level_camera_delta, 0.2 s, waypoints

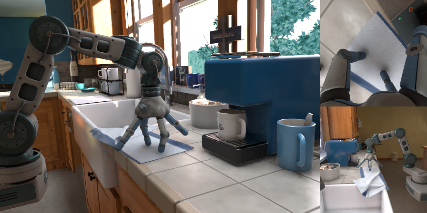R -32 266 825, 0 100 0, -51 0 86, 63, tips 0 -41 158, 124 0 138, 0 41 157, -124 0 138. Camera 285, -1 17 99, 100 5 0

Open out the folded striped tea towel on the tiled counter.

R498483488500500500477t500511500i500500500m500488500r501500500
